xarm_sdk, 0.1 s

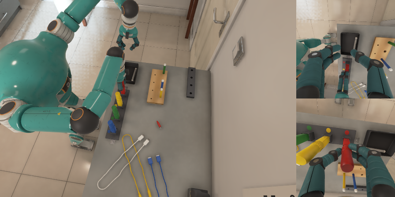R 436 57 116, 0 0 -100, -18 98 0, 15, tips 0 -16 144, 12 15 146, -12 17 146. L 434 249 195, -13 0 -99, 99 0 -13, 24, tips 0 21 145, 12 -20 146, -12 -20 147. Base. Camera 639 -433 948, -6 46 -89, 99 15 2
right.set_servo_cartesian([436.4, 56.7, 115.5, 179.8, -0.1, -169.9])
right.set_gripper_position(100)
right.move_thumb(0.0, -16.1, 143.9)
right.move_index(11.5, 14.9, 145.6)
right.move_middle(-11.5, 16.7, 145.9)
left.set_servo_cartesian([433.9, 249.1, 195.1, -172.5, 0.0, 90.0])
left.set_gripper_position(163)
left.move_thumb(0.0, 21.1, 145.3)
left.move_index(11.5, -20.0, 146.4)
left.move_middle(-11.5, -20.4, 146.7)
base.move(0.0, 0.0, 0.0)

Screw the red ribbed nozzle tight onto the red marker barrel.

right.set_servo_cartesian([435.3, 57.1, 114.6, 179.8, -0.1, -197.4])
right.set_gripper_position(1)
right.move_thumb(0.0, 7.8, 131.1)
right.move_index(11.5, -1.0, 139.7)
right.move_middle(-11.5, -7.2, 134.9)
left.set_servo_cartesian([434.2, 249.1, 195.1, -172.5, 0.0, 90.0])
left.move_thumb(0.0, 21.5, 145.8)
left.move_index(11.5, -19.4, 146.3)
left.move_middle(-11.5, -20.3, 146.7)
base.move(0.0, 0.1, 0.0)
